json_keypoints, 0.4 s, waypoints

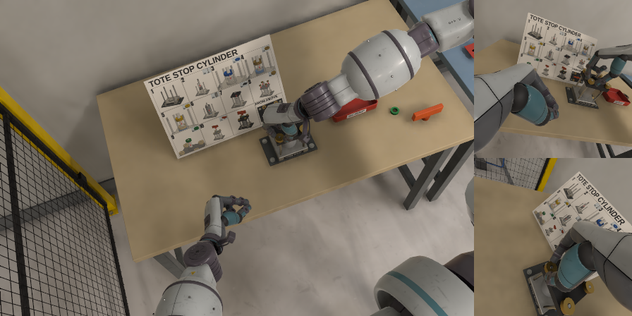R 705 104 153, -1 1 -100, 87 50 -1, 8, tips 21 38 152, 24 78 154, 9 54 91. L 578 315 143, 3 -77 -64, -100 -3 0, 0, tips 21 -50 153, 26 -64 155, 9 -56 79. Base. Camera 121 444 1350, 44 -14 -89, -52 -85 -12
{"right": {"points": [706.6, 103.7, 272.8, 693.1, 97.4, 152.9, 717.7, 111.5, 152.7], "thumb": [21.3, 37.6, 152.2], "index": [24.1, 78.3, 154.2], "middle": [8.9, 54.5, 90.6]}, "left": {"points": [574.9, 406.4, 220.3, 568.1, 314.2, 143.2, 588.1, 314.9, 143.2], "thumb": [20.5, -50.1, 152.9], "index": [25.6, -64.0, 155.0], "middle": [8.6, -55.5, 78.8]}, "base": [0.0, 0.0, 0.000]}

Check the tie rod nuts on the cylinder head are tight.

{"right": {"points": [705.5, 105.4, 272.6, 695.3, 107.4, 152.6, 715.0, 103.9, 152.6], "thumb": [24.5, 64.5, 142.7], "index": [28.3, 51.3, 143.5], "middle": [8.9, 54.0, 84.3]}, "left": {"points": [575.0, 406.9, 220.4, 568.2, 314.6, 143.3, 588.2, 315.3, 143.3], "thumb": [22.5, -60.7, 149.5], "index": [26.9, -52.4, 150.7], "middle": [8.6, -55.2, 79.1]}, "base": [0.0, -0.1, 0.000]}
